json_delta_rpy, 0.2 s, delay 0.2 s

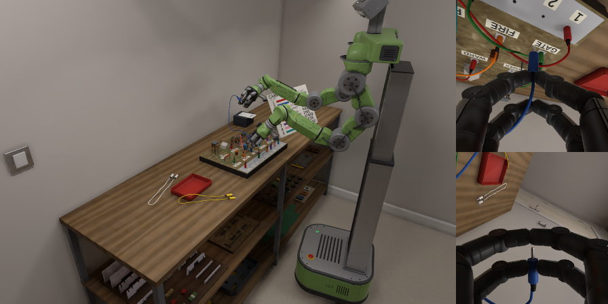R 639 90 339, 26 93 -24, -38 33 87, 0, tips 18 -7 129, 18 4 129, -18 12 130, -18 -11 130. L 542 219 158, 64 9 -77, -20 98 -5, 1, tips 18 9 147, 18 -8 147, -18 -4 146, -18 7 146. Base. Camera 45 1688 921, 35 -81 -47, -92 -39 0

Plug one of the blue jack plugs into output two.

{"right": {"position": {"x": -4.3, "y": -14.5, "z": -43.0}, "rotation": {"roll": -5.6, "pitch": -6.2, "yaw": 5.0}}, "left": {"position": {"x": -0.4, "y": -0.4, "z": -15.5}, "grip": 0.00}}
